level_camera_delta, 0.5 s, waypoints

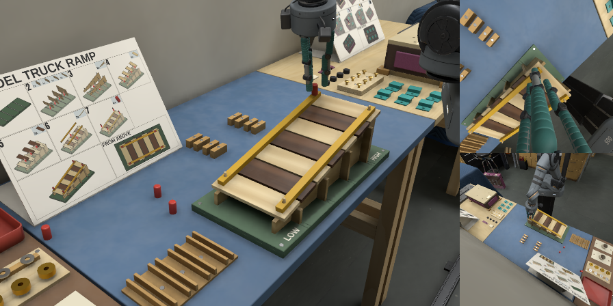R 207 410 1064, 13 98 15, 63 -20 75, 32. Base. Camera 572, 0 50 87, 100 0 0

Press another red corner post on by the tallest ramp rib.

R498463496
